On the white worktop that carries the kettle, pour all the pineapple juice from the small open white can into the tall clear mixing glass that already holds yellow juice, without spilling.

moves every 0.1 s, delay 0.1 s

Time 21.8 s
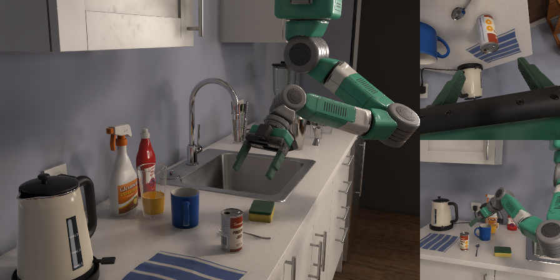C513 R526585517453572449574500432093e636563564

hold
hold
hold
hold
hold
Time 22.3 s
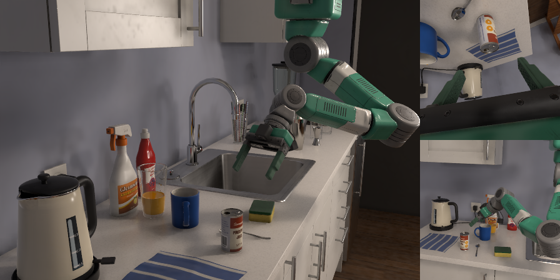C513 R526585517453572449574500432093e636563564

done
